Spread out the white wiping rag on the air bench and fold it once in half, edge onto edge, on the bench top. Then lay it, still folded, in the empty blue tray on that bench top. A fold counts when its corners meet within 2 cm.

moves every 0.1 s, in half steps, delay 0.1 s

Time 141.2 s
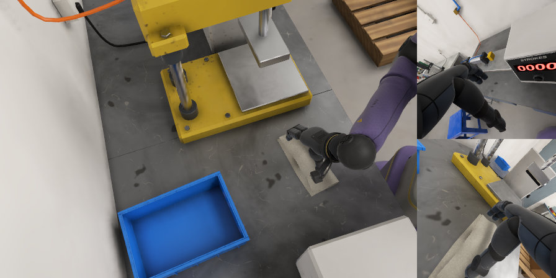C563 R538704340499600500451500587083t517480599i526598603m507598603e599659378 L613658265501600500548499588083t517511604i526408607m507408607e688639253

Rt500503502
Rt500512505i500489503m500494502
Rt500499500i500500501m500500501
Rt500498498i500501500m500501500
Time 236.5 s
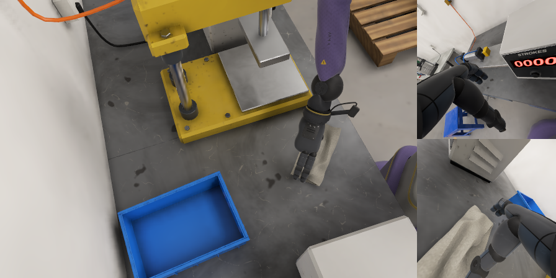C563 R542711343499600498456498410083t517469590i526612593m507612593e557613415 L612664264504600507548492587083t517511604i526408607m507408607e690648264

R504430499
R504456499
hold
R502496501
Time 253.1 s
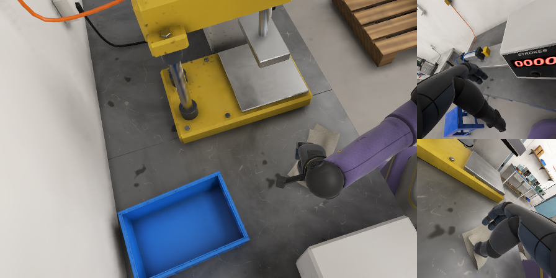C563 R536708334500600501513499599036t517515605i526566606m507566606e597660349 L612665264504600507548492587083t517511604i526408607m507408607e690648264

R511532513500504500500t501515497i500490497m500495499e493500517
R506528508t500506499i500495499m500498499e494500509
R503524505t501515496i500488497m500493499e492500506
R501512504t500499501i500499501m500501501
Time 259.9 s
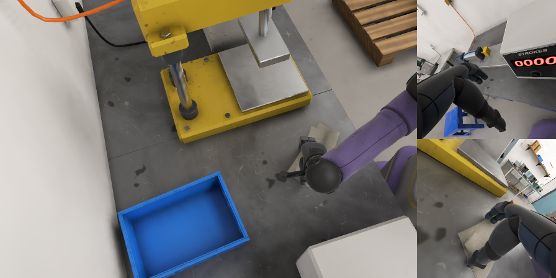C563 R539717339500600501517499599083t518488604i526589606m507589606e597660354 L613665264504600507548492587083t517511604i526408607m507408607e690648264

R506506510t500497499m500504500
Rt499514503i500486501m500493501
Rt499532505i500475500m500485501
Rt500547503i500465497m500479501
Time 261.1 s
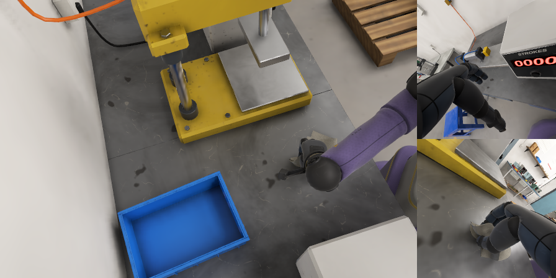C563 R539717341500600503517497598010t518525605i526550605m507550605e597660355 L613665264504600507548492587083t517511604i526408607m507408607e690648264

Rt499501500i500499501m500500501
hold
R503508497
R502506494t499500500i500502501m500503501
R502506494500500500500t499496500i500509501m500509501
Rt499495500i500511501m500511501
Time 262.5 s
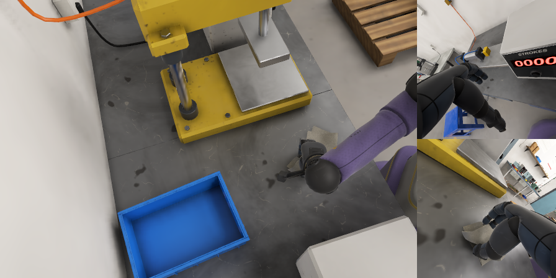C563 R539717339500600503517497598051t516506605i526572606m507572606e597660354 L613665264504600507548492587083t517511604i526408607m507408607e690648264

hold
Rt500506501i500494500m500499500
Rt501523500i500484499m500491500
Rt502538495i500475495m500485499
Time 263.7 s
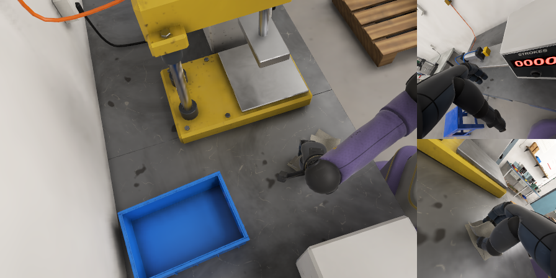C563 R539716339500600503517497598043t517514605i526573606m507573606e597660354 L613664264504600507548492587083t517511604i526408607m507408607e690648264

Rt500481498m500510500
hold
R504504501t501491498i500501500m500508499
Ri500497500m500503500
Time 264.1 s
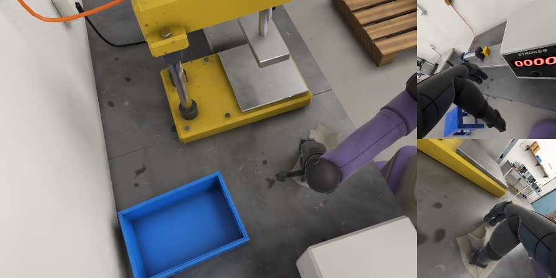C563 R539717339500600502517498598072t517493604i526581606m507581606e597660354 L612665264504600507548492587083t517511604i526408607m507408607e690648264

Rt500511502i500485499m500493500
Rt501531503i500474497m500485500
Rt502540501i500470494m500483499
Rt502541496i500471491m500482497
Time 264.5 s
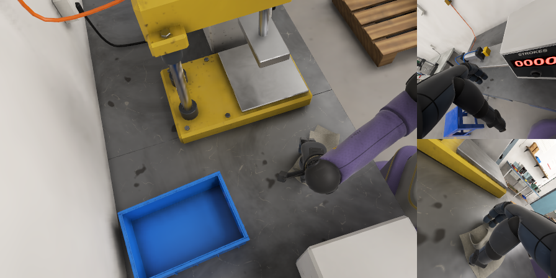C563 R538716339500600502517498598048t516504606i526567606m507567606e597660354 L613664264504600507548492587083t517511604i526408607m507408607e690648264

Rt502525495i500480494m500490498
Rt501513494i500482496m500488500
Rt500498499i500490500m500495502
Rt500493501i500495502m500498503
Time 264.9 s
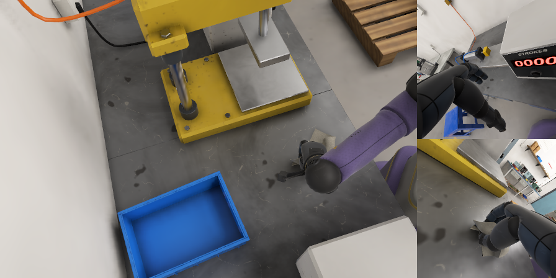C563 R539717340500600502517498598002t517530603i526548602m507548602e597660354 L612665264504600507548492587083t517511604i526408607m507408607e690648264

Rm500500503
Rt500497501i500498502m500500503
Rt500498501m500500502
Rt500498501
Ri500499501m500500501
R504502501
R504496501m500500501
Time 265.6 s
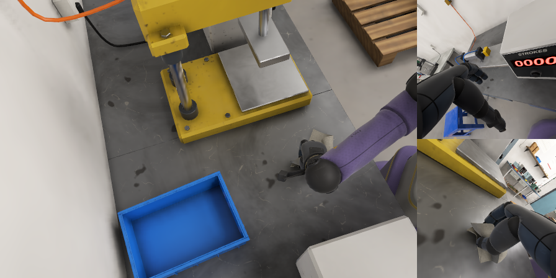C563 R539717340500600503517497598005t517523605i526544605m507544605e597660354 L613664264504600507548492587083t517511604i526408607m507408607e690648264

R502492499t500499500i500501501m500502501
R502492501t499491502i500514504m500514504
Rt499478502i500531503m500533503
Rt500476501i500540500m500535501
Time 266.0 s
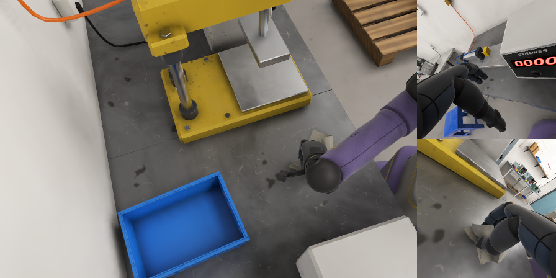C563 R539716340501600503517497598019t517517607i526552608m507552608e597660354 L612665264504600507548492587083t517511604i526408607m507408607e690648264

Rt500480498i500530497m500532497
Ri500516497
Rm500507498
hold
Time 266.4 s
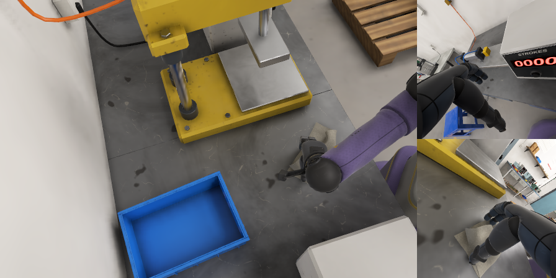C563 R539716340501600503517497598078t516494606i526588607m507588607e597660354 L612664264504600507548492587083t517511604i526408607m507408607e690648264

hold
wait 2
R502472501
R502446501e520500480
R504448501e531498463
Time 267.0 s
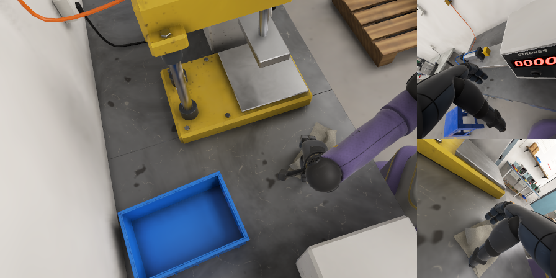C563 R539712340500600503517497599080t516493605i526588606m507588606e599660353 L612665264504600507548492587083t517511604i526408607m507408607e690648264

R506474502e519496474
R503492503e506498491
hold
hold
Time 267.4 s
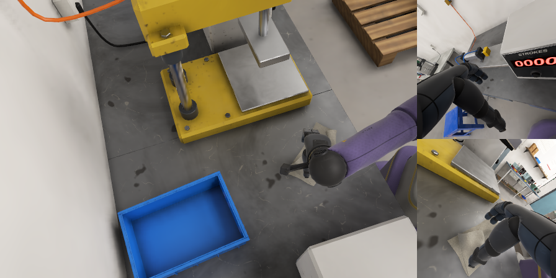C563 R539707340501600503517497598080t516493605i526588606m507588606e602660349 L612665264504600507548492587083t517511604i526408607m507408607e690648264

hold
R500492500498484501500e499502520
R498486499498470501500e499504543
R499482502498466499500e497504551
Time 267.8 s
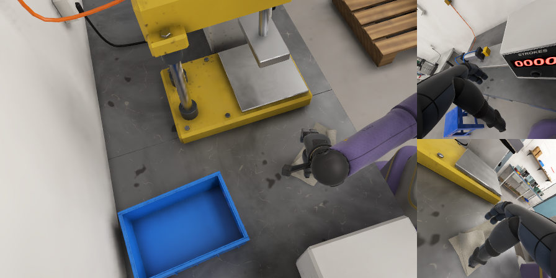C563 R539706340500600502506498600080t516493605i526588606m507588606e602660354 L612664264504600507548492587083t517511604i526408607m507408607e690648264

R501484502498466499500t500506500i500494500m500494500e500502548
R503486505498466499500t500512500i500488500m500488500
R508486508498466499500t500511500i500488500m500488500
R516488519498464501500t500503500i500497500m500499500
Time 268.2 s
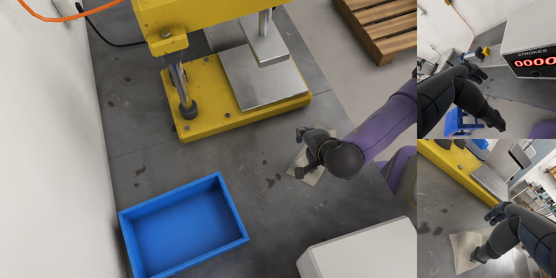C563 R539703340500600500480500598060t517503606i526578606m507578606e604661364 L612665264504600507548492587083t517511604i526408607m507408607e690648265

R523492529499464502500t501516500i500488499m500493500
R527494532500466500500t500508500i500495500m500497500
R529496530500466500500t501521497i500485498m500492499
R529496530500466500500t500495499i500501500m500501500
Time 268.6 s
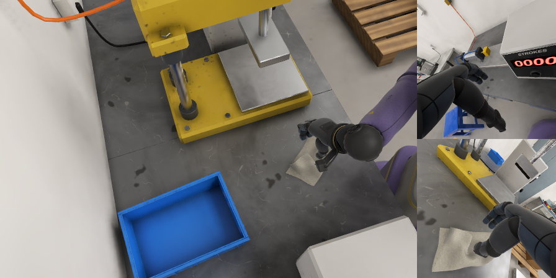C563 R544702347500600500455500589040t517516606i526571606m507571606e611658378 L612665264504600507548492587083t517511604i526408607m507408607e690648264

R529494532500466500500t500492500i500502500m500502500e522476574
R529494532500466500500e509468585
R529496532500466500500e497460590
R529496532500464500500e488454592
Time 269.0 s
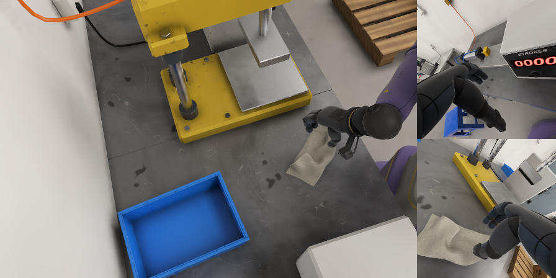C563 R550701353500600500433500574049t517508606i526573606m507573606e614651396 L612664264504600507548492587083t517511604i526408607m507408607e690648264

R529494532500464500500e483448589
R531494533500466500500e490446578
R531496531500466500500e503444567
R529496530500466500500e517446554
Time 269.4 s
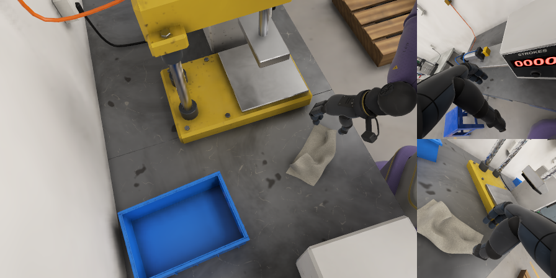C563 R557701360500600500416500554049t517508606i526573606m507573606e612640413 L612665264504600507548492587083t517511604i526408607m507408607e690648264

R527494530500468500500e516446548
R518496519500480500500
hold
R502498501
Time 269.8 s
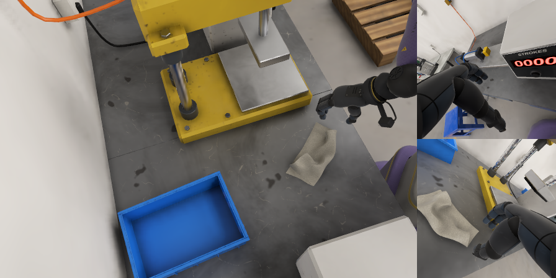C563 R560700364500600500408500540049t517508606i526573606m507573606e614632420 L612664264504600507548492587083t517511604i526408607m507408607e690648264

hold
R498500499500500500500t500507500i500494500m500494500
R481514487500494500500t500513500i500488500m500488500
R463528474499490502500i500488500m500488500
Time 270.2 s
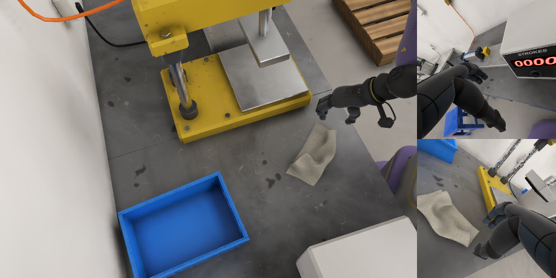C563 R558702363500600500408500538038t517513606i526567606m507567606e612634419 L613664264504600507548492587083t517511604i526408607m507408607e690648264

R460532473499490502500t500503500i500498500m500499500
R469528477500490500500t501515496i500491497m500495499
R485526488t500503500i500497500m500497500
R499524498t500503500i500497500m500498500
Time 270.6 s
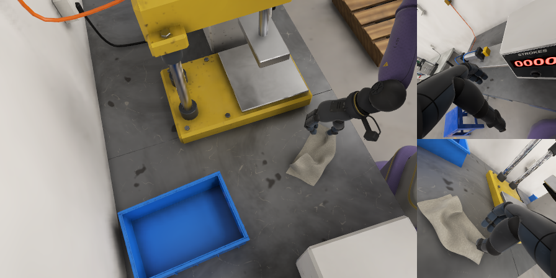C563 R551709358500600500405500532018t517526604i526559605m507559605e606639415 L612665264504600507548492587083t517511604i526408607m507408607e690648264

R504524501t501514496i500488496m500494499e496508493
R502524501t500505499i500496499m500498500
R500526500t501515495i500489496m500495499
R502526501t499486503i500508502m500508502
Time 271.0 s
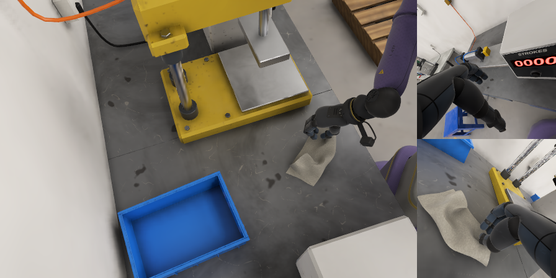C563 R551715358500600500405500532004t518533603i526553605m507553605e606641413 L612665264504600507548492587083t517511604i526408607m507408607e690648264

R506516502t499485503
R510502501t499484503i500509502m500509502
R512502501t500483502i500511502m500511502
R512504501t500484501i500510501m500510501
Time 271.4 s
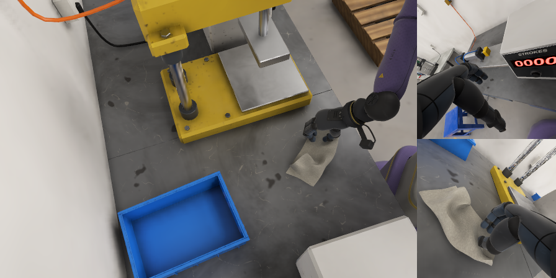C563 R552716358499600500405499532020t517525604i526560606m507560606e607641412 L612664264504600507548492587083t517511604i526408607m507408607e690648264

R513504499t500479501i500514501m500514501
R515504500i500510501m500510501
R515504500t500478499i500513500m500509500
R514504502502500501500t500483499i500504500m500503500
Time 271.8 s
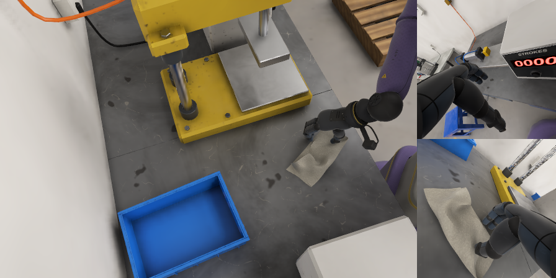C563 R554716357499600499405500532052t517506605i526573607m507573607e608641412 L612665264504600507548492587083t517511604i526408607m507408607e690648264

R512504501t500485498i500503500m500502500
R510502501t500492498i500501500
R508502500t500498499i500500499
R506496502t500502500i500500499
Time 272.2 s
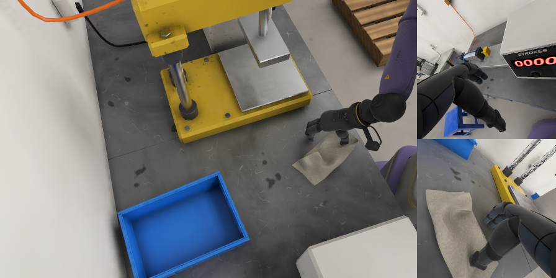C563 R555717357499600500405499532068t517493603i526576607m507576607e609642411 L612665264504600507548492587083t517511604i526408607m507408607e690648264

R506474502t500505501i500499500
R503452503500498500500t500501501i500497500m500499500e495482519
R503452505500490500500t500504502i500488499m500493500e486474529
R500464506500480500500t500498501i500508500m500508500
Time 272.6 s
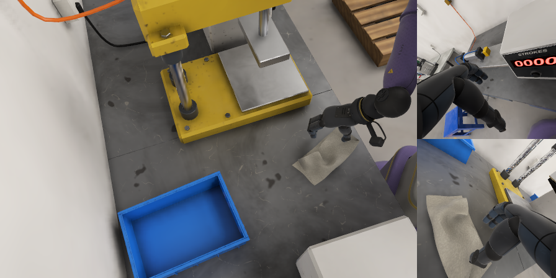C563 R556709357499600500404499529061t517496605i526572607m507572607e608638415 L612665264504600507548492587083t517511604i526408607m507408607e690648264

R501478504500472500500t500502501i500510500m500510500
R501484504500468500500t500501500i500511500m500511500
R500486506500466500500
R500486506500466500500
